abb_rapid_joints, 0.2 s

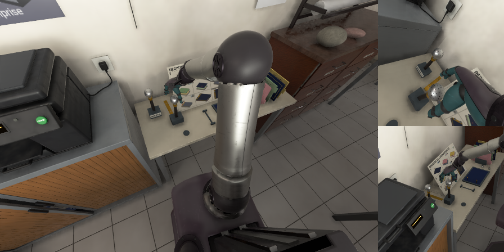R joints 6 27 7 97 37 30 -65, 592 76 221, -1 0 -100, 81 59 -1, 94, tips 15 -7 124, 24 102 126, 7 103 126, -10 40 66, -21 39 59. Torso joints 622. Camera 12 136 777, 55 -14 -82, -24 -97 0
MoveAbsJ [5.7,27.4,6.8,97.3,37.3,30.0,-64.8], vmax, fine, tool0;
g_MoveTo 94.0;
Set_thumb [15.3,-6.8,124.4];
Set_index [24.0,101.6,125.6];
Set_middle [6.7,102.8,126.1];
Set_ring [-9.8,40.2,65.8];
Set_little [-21.0,39.4,59.3];
Set_torso [622.4];

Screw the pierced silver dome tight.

MoveAbsJ [4.4,24.9,5.2,95.7,35.0,33.7,-61.3], vmax, fine, tool0;
g_MoveTo 96.0;
Set_thumb [15.4,-12.2,122.8];
Set_index [24.0,105.6,123.6];
Set_middle [6.8,105.9,125.7];
Set_ring [-9.9,40.6,65.7];
Set_little [-20.7,39.4,59.3];
